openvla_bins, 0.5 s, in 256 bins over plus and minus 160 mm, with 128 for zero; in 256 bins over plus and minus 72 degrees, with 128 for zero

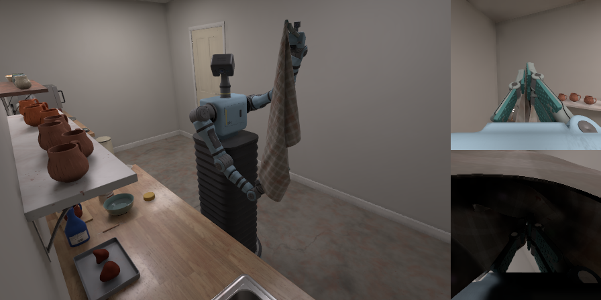R 281 90 1144, 56 -63 -54, 35 77 -54, 2. L 241 -472 921, -46 -2 -89, -88 -16 45, 2. Camera 1678, -4 -92 -39

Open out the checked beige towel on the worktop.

128 128 128 128 128 128 11 128 128 128 128 128 128 0
